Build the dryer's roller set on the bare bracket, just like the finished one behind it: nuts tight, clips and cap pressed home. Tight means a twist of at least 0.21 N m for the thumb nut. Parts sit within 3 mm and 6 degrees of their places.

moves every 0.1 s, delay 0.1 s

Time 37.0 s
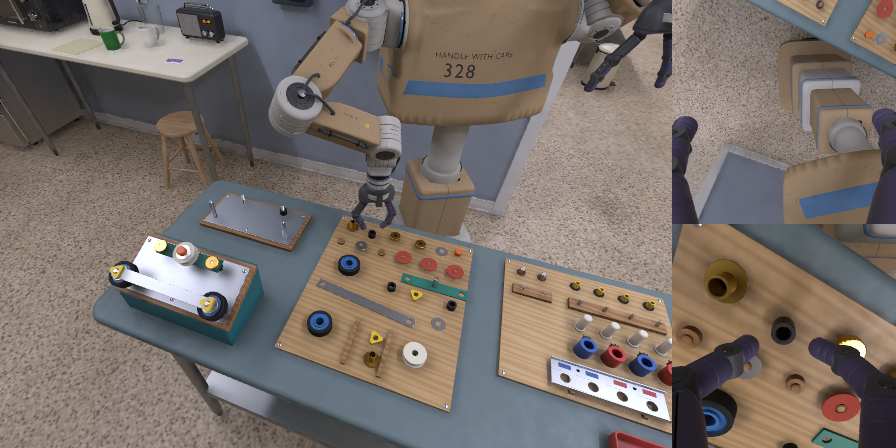C545 R528679425500600500600500510036t500473646i500526647e482585415 L646577423500600500401500489126t500575646i500426647e690510456

R500499501
hold
R501500501
R501502500
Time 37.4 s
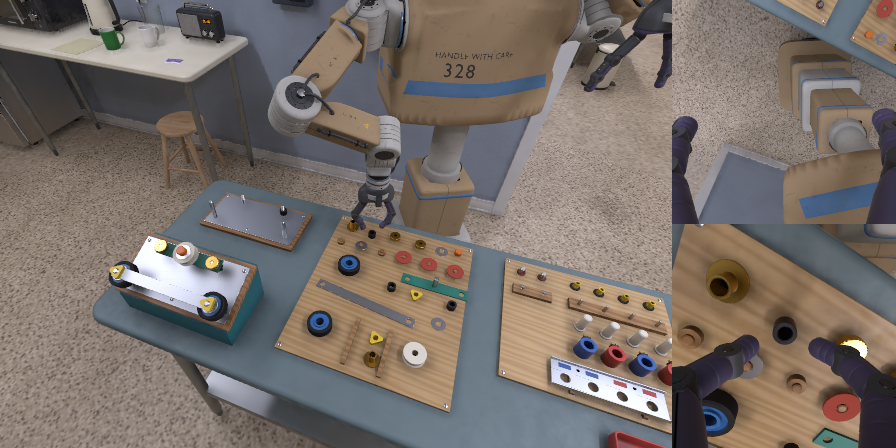C545 R528679425500600500600500510036t500473646i500526647e482586415 L646577423500600500401500489126t500575646i500426647e690510456

R500505500
R500508500
R500510501
R500510501
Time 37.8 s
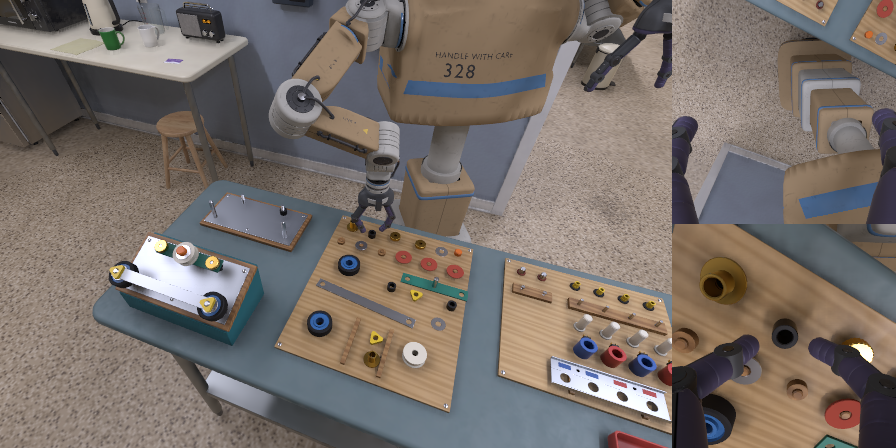C545 R528683424500600500600500510036t500473646i500526647e482588416 L646577423500600500401500489126t500575646i500426647e690510456

R501509500
R500507501
R500504501
R500501501
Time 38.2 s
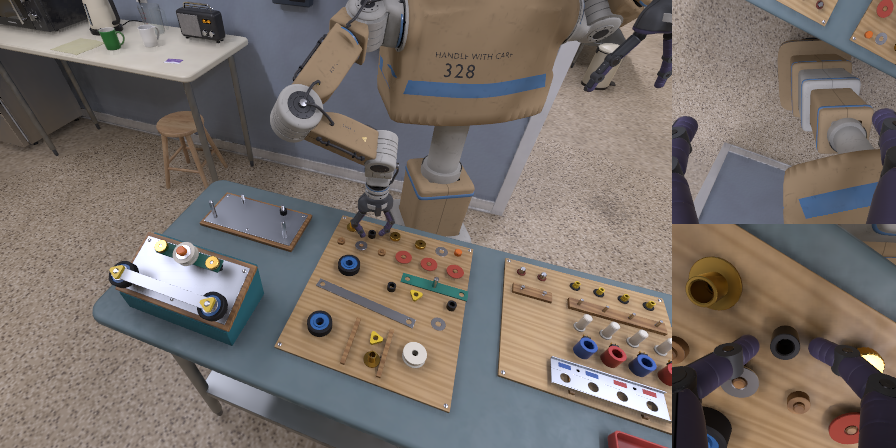C545 R528687424500600500600500510036t500473646i500526647e482590416 L646577423500600500401500489126t500575646i500426647e690510456

hold
hold
Rt500504500i500495500
hold
Rt500504500i500495500
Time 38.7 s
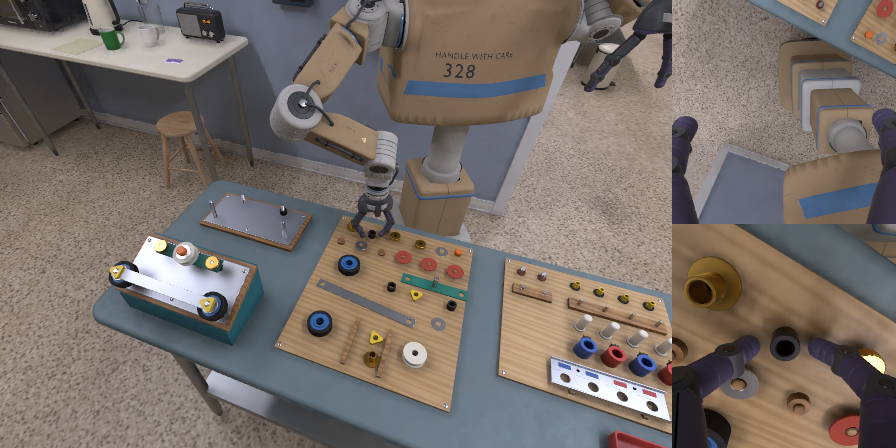C545 R528687424500600500600500510029t500477646i500523647e482590417 L646577423500600500401500489126t500575646i500426647e690510456

Rt500504500i500495500
Rt500504500i500495500
Rt500504500i500495500
Rt500504500i500495500
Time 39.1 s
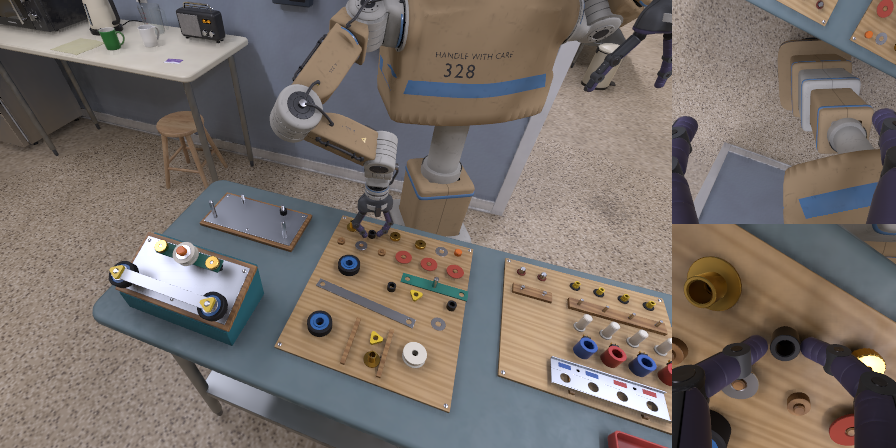C545 R528687424500600500600500510021t500481646i500519647e482590417 L646577423500600500401500489126t500575646i500426647e690510456

Rt500504500i500495500
Rt500499500i500499500
Rt500504498i500492497
Rt500509496i500485494
Rt500513495i500481492
Rt500508497i500488495
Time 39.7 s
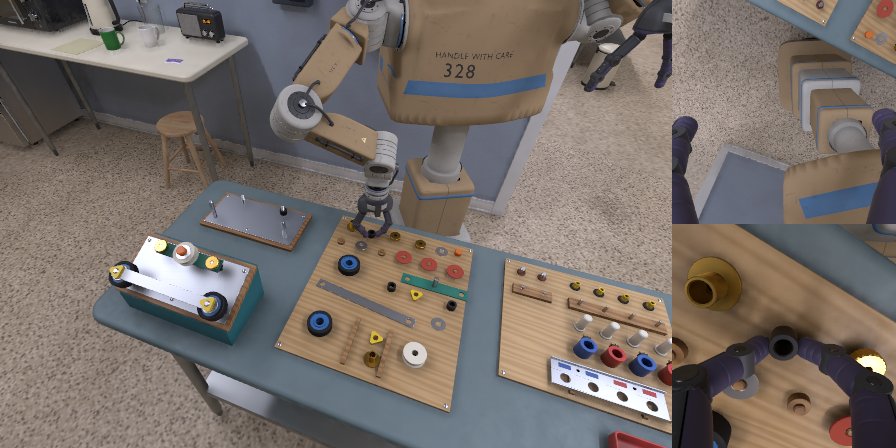C545 R528687424500600500600500510015t500483645i500515646e482590417 L646577423500600500401500489126t500575646i500426647e690510456

Rt500504499i500494498
hold
hold
R501496501t500505498
R501491501
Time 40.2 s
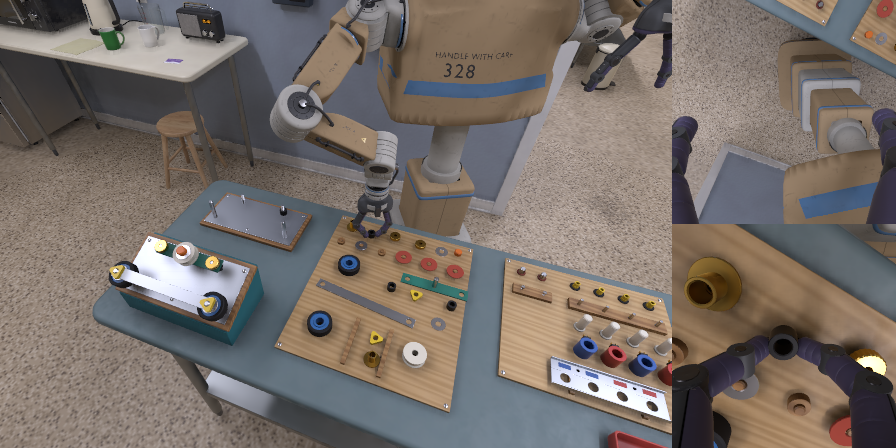C545 R528687424500600500600500510016t500483646i500516646e482590416 L646577423500600500401500489126t500575646i500426647e690510456

R500486501
R499483501
R495480503
R490478505
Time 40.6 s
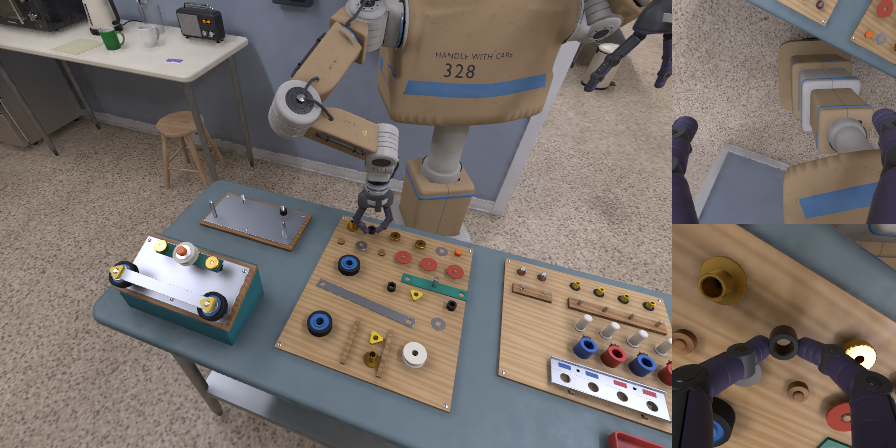C545 R528681424500600499600500510016t500483645i500516646e481586416 L646577423500600500401500489126t500575646i500426647e690510456

R483477507500502500500t500505498i500492497
R475477509500505500500t500507498i500490496
R469480511501507500500t500508497i500488495
R466484513501507500500t500509497i500486495
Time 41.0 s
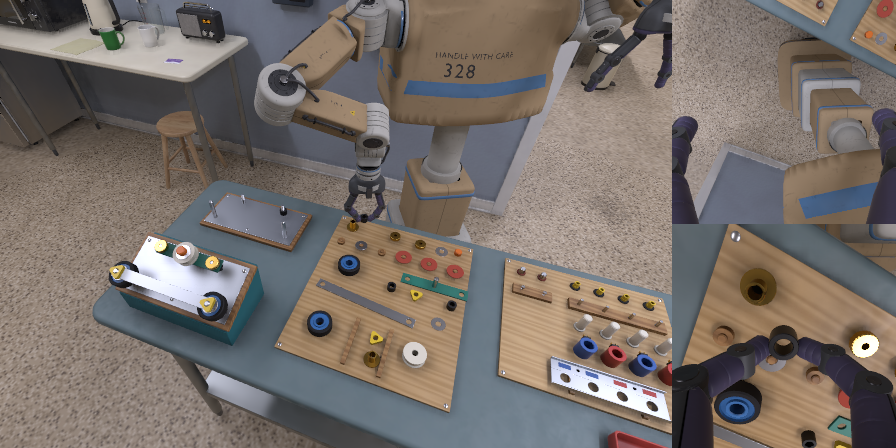C545 R519671427500600499600500505016t500483645i500515646e469579423 L646577423500600500401500489126t500575646i500426647e690510456

R464487515500507501500t500511496i500485494
R465490515500508501500t500509497i500487495
R464491514500508500500t500505498i500493497
R463491513500507500500t500504499i500494498
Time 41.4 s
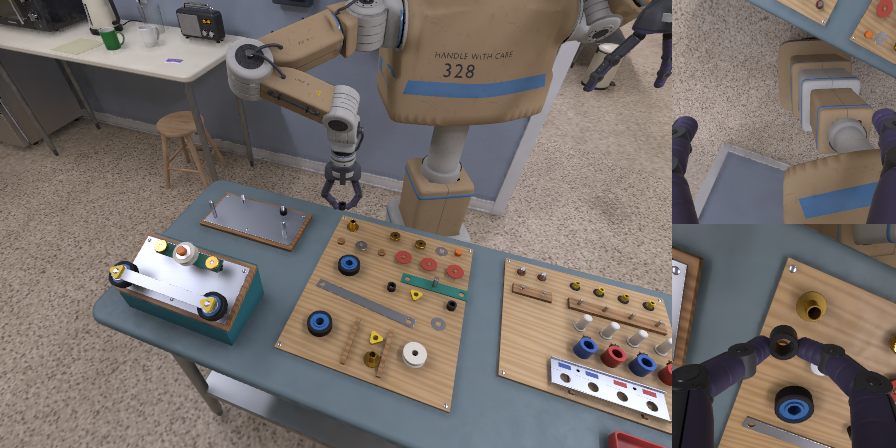C545 R503666433500600500600500493015t500483645i500515646e454573443 L646577423500600500401500489126t500575646i500426647e690510455

R463492513500507501500
R464494514500507501500
R464496514500508500500t500505498i500493498e490494553
R465497513500508500500
